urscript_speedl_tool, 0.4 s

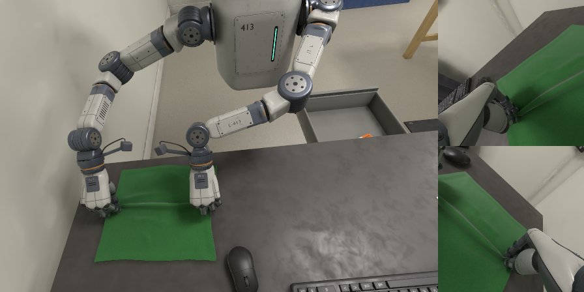R -359 638 284, -1 100 -1, 12 -1 -99, 0, tips 15 39 125, 21 53 126, 1 52 125, -12 47 122, -28 49 110. L -98 638 280, 0 100 0, -4 0 100, 0, tips 12 -35 124, 22 -48 125, 7 -52 126, -12 -47 122, -28 -49 109. Camera 790, -6 79 61, 100 8 0

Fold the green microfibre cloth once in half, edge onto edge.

speedl(in_tool([0.001, -0.009, -0.030, 0.00, -0.02, -0.02]), a=5) # right
rq_move(255) # right
set_thumb([0.000, 0.000, 0.000]) # right
set_index([0.000, 0.000, 0.000]) # right
set_middle([0.000, 0.000, 0.000]) # right
set_ring([0.000, 0.000, 0.000]) # right
set_little([0.000, 0.000, 0.000]) # right
speedl(in_tool([0.001, 0.010, -0.028, 0.01, 0.00, 0.06]), a=5) # left
rq_move(255) # left
set_thumb([0.000, 0.000, 0.000]) # left
set_index([0.000, 0.000, 0.000]) # left
set_middle([0.000, 0.000, 0.000]) # left
set_ring([0.000, 0.000, 0.000]) # left
set_little([0.000, 0.000, 0.000]) # left
